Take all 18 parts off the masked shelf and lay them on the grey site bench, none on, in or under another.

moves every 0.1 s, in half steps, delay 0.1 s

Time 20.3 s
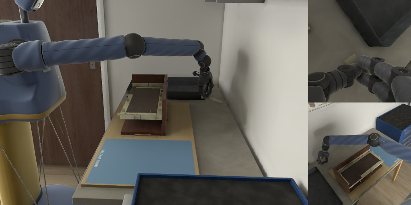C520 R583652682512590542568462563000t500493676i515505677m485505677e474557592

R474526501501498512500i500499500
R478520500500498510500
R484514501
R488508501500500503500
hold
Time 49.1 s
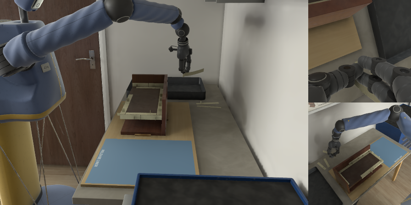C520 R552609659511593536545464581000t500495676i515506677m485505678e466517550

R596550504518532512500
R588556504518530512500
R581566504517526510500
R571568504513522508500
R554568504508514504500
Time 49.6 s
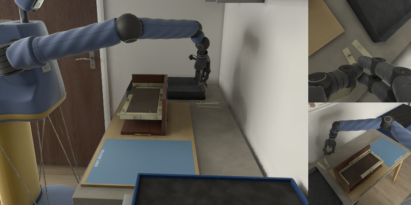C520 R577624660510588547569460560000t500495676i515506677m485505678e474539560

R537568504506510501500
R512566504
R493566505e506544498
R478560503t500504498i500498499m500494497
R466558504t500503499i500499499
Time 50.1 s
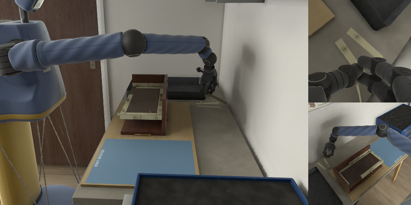C520 R584641660511586549573459555000t500495676i515506677m485505678e476550563

R466550504m500495498
R467546506t500501500i500501500m500496498
R476536504
R482526503
R487516502
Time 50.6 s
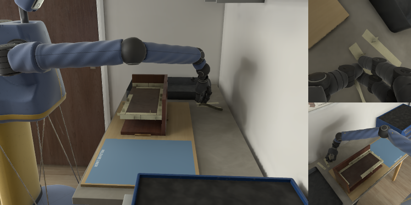C520 R576655661512586549573459555000t500494676i515507677m485505678e476558554

R491508501
hold
R497498502
hold
hold
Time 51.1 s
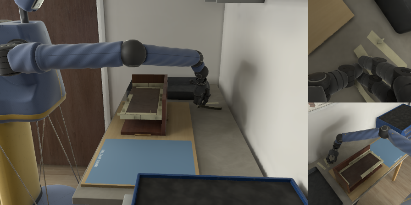C520 R574658661512586549573459555000t500494676i515507677m485505678e476559553

Rt500501500m500498499
Rt500499500m500499500
Rt500498500i500502500m500502500
Rt500497500i500503500m500503500
Rt500496500i500505500m500504500
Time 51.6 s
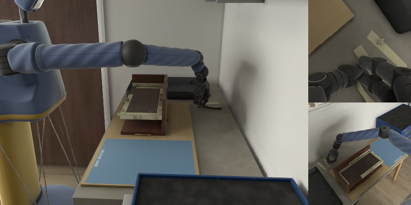C520 R574658661512586549573459555000t500493676i515507677m485506678e476559553

Rt500491500i500509501m500510500
Rt500489500i500509501m500511500
Ri500506501
Ri500503501
hold
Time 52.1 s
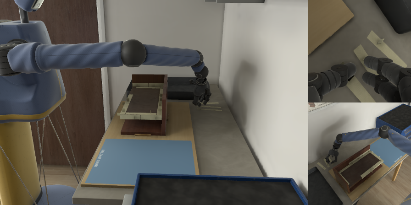C520 R574658661512586549573459555013t500482676i515517677m485517678e476559553

hold
R498496501
R496494501
R493490500
R492482499
R488474496499498498500e498482494
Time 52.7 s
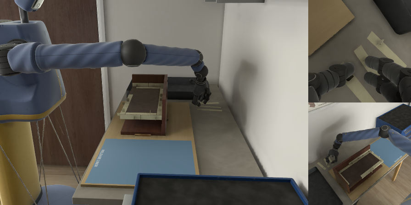C520 R574656660512586549573459555016t500480676i515518678m485519678e476559553

R481466494498490494500
R474456494496482488500
R472450491496472481500
R468448488494460475500
R465446488492454471500
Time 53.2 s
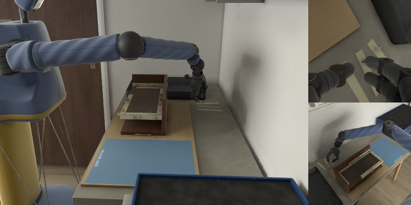C520 R567645658514586549553452569016t500480676i515518678m485519678e473547543

R466444490490450468500e483434475
R464444491490450468500e481434477
R462446490490450468500e481440477
R460448489489450466500e478438476
R460448489489450466500e475436478
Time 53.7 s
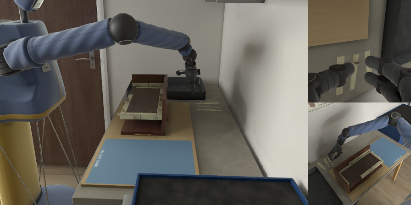C520 R558631654518586548500451587016t500480676i515518678m485519678e467528535

R459448490488450469500e475440481
R457450491488450469500e474442484
R455450492487450468500e471440483
R454452490487450468500e470440485
R453454492487450468500e468442486
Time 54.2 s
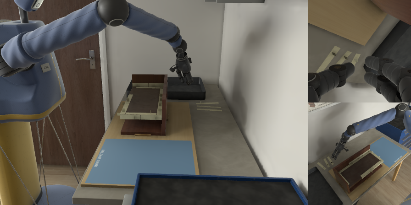C520 R548619651522585548452466581016t500480676i515518678m485519678e461513530

R451456493485450469500e467442491
R451458493485452469500e466444490
R449456494484452467500e463444489
R445460492484450467500e462446490
R443462496484450467500e461448493
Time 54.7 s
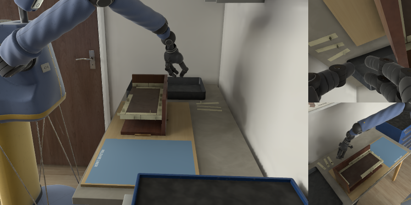C520 R534606649526584548412500548016t500480676i515518678m485519678e448492526

R443468496484452470500e463450496
R441470500483452468500e467456494
R440476501483452468500e478480479
R438482502483450468500e481488479
R440492505481452469500
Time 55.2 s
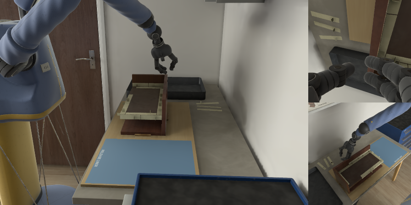C520 R520600648530583547405530507016t500480676i515518678m485519678e440483523

R440502515481452469500
R444516522480452468500
R454528525480452468500
R469540529481454469500e523518518
R481548533482456471500e536532521
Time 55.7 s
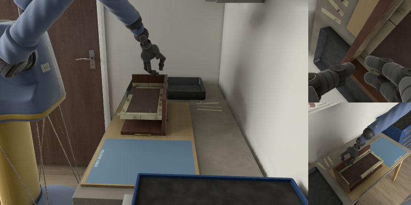C520 R506605653534582546429554456016t500480676i515518678m485519678e437478528

R494554533484462474500e537530535
R504554537488470479500e539532539
R508554536491480487500e549556522
R511546529495492493500e547562508
R508536519
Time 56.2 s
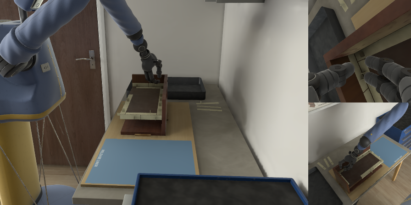C520 R507620661535581546451558435016t500480676i515518678m485519678e448488535

R505520514
R501508509
R499502506
hold
hold
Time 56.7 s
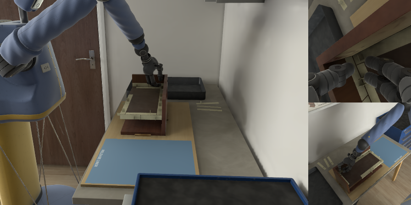C520 R508623663536581546451558435016t500480676i515518678m485519678e450491537

R501502504t500503501i500496500m500495500
R504508509t500504501i500495500
R509518516t500504500m500495500
R511524519t500503499i500497499m500497499
R510524518t500507497i500495498m500495498
R509520513t500502499i500499499m500498499
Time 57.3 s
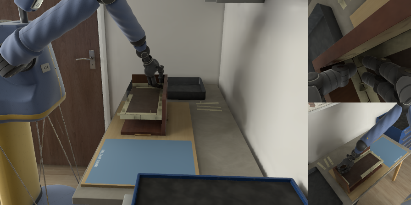C520 R510627666535581546451558435007t500484677i515514678m485514678e453494540

R505512511t500504499i500497499m500497499
R503506508t500504499i500496499m500496499
Ri500497499m500497499
Rt500497501i500503501m500502501
Rt500495502i500504502m500504502
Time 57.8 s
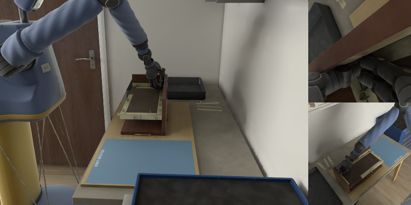C520 R512631668536581546451558435000t500490675i515509676m485509676e455497542

Rt500494503i500504502
Rt500501501i500498501m500498501
Rt500504500i500496500m500495500
R498500504t500506500i500495500
Rt500503499i500498499m500498499
R500500503t500505498i500496499m500497499
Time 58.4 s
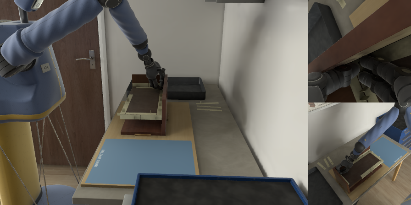C520 R512631668536581546451558435000t500489677i515509678m485508678e456497542

R501502504i500496498
Rt500505497i500495498m500497498e504504502
Rm500497499
Rt500506497i500494498m500497499
Rt500507497m500497499
Ri500493498
Rt500508496i500492497m500497498
Rt500509496m500496498
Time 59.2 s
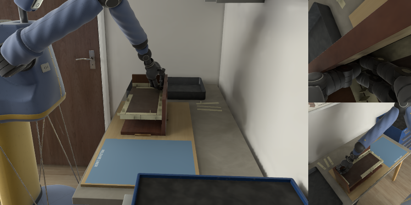C520 R512631668536581546451558435000t500491676i515509678m485504676e456497543

Rt500510496i500491497
R501502504502498499500
Rt500511495i500490496m500495498
hold
Rt500512494i500488495m500494497
Rt500513493m500494497
hold
Rt500514493i500487495m500493497
Rt500515492i500486494
R500502503t500516492m500492496
hold
R500500500t500517491i500485493m500491495
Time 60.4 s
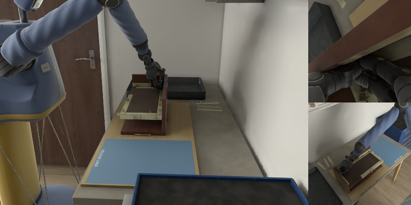C520 R512631668535581546451558435000t500491675i515509678m485503676e456497543

R499500498
R499500496t500518490i500483492m500490495
R498498494
R499492491t500520489m500490495
R499486491
